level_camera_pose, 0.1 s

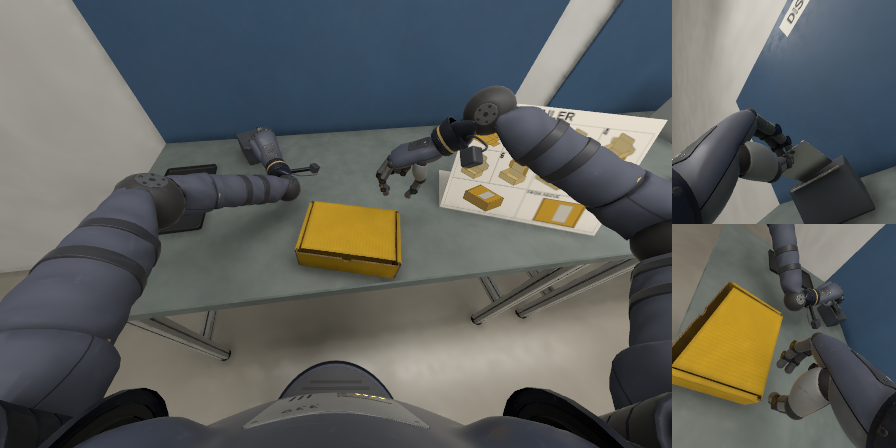R 146 368 393, -1 100 0, -95 -1 31, 35, tips 15 22 124, 24 72 125, 6 72 125, -10 40 66, -21 39 60. L -232 396 662, -47 35 81, 18 94 -30, 0, tips 16 -43 123, 24 -54 125, 6 -52 125, -9 -40 59, -21 -39 53. Base. Head 0 52. Camera 522, 0 78 62, 100 0 0
R537592348499600500405499531035t500500500i500500500m500500500r500500500l500500500 L442599415453535581518594470000t500500500i500500500m500500500r500500500l500500500 B500500500 E500500

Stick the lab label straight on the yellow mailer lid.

R537592348500600500405500531035 L446592406457531585515595473000t501484493i498508496m499509495r499499498l500499499
